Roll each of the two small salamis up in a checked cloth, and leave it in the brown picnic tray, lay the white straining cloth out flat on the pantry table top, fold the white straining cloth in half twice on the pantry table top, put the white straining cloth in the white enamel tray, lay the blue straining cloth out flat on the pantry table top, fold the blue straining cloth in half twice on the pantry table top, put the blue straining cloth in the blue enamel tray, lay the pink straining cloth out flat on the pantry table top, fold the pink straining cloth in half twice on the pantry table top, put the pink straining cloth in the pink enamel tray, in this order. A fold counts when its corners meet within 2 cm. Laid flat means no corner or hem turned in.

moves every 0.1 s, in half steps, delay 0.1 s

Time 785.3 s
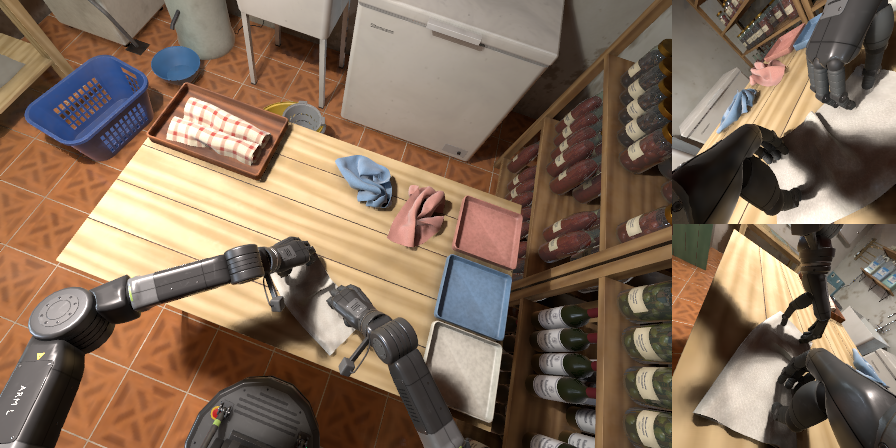C567 R523711277497600503438496578027t514527624i521569625m504570625r487570622l473572609e572667188 L494711306501600502416502447050t515486624i521421625m504421625r487420622l473418609e399659266

R501506490500508500500t502494501 L494504500501492499500
R501506493500506500500 L496504499501494499500t501499500
Rt502494500
hold
Rt502494500 Lt501499500
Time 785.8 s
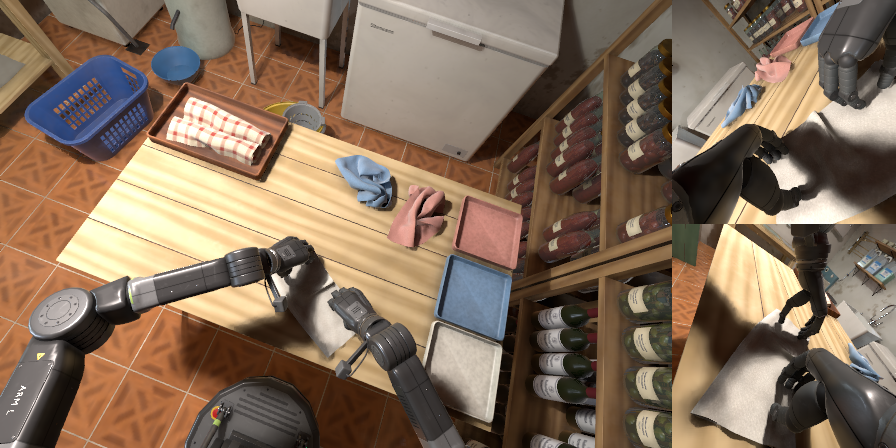C567 R523711276498600503442496581029t515525624i521569625m504570625r487570622l473572609e573667186 L494711307502600503419503442049t515486624i521421625m504421625r487420622l473418609e399660266

Rt502495501
hold
R498504493500504500500t500501500i500498500m500499500r500495500l499495500 L499504501499502499500
R495504490500508500500t500506499i500496499m500498499r500494500l499493500 L500504503499506499500
R490504488500514500500t500509498i500494499m500497499l500494500 L503504506500512500500
R485502486500518500500t501507499i500496499r500497500 L505504507501518499500
R481500485500520500500t501502500i500499500m500499500 L505504510501522499500t499498500
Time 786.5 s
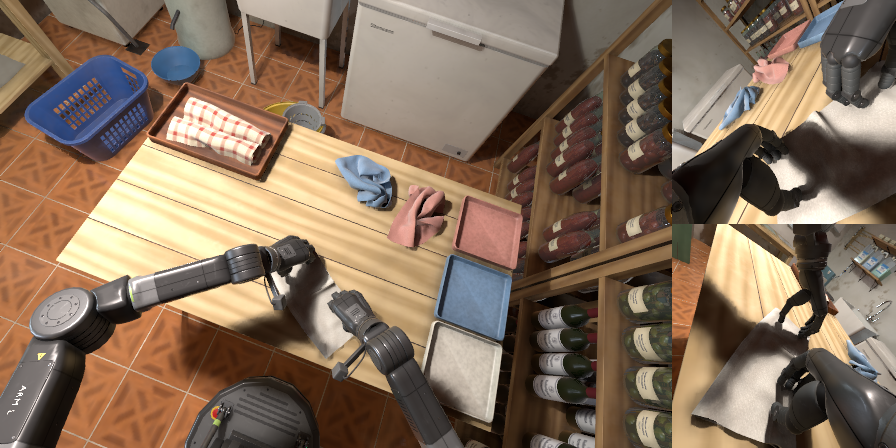C567 R523711275498600503446496584023t514529623i521566625m504568625r487564622l472566609e573668185 L494711307502600502416502445050t516486624i521421625m504421625r487420622l473418609e399659266

R481498485500522500500t501498501r500498500l500498500 L505504510500522500500
R481500485500522500500 L506504508500522500500
R481500485500520500500t500497501m500499500r500498500l500498500 L507504507501522499500t498498500
R480500487500520500500t500497501 L509504505501520499500
R478500488500520500500m500499501 L507504504501520499500m500499500
